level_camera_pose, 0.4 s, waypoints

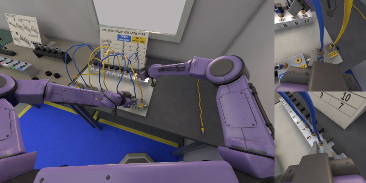R 15 557 570, -49 70 52, 73 0 68, 19. L -21 555 352, 53 71 47, 66 0 -75, 19. Base. Camera 1486, 0 80 60, 100 0 0
R504639392451570552573500568019 L495639338553571547566500425019 B500500500

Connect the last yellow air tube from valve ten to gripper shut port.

R508632387452571551573500568019 L492634336553571547566500425019
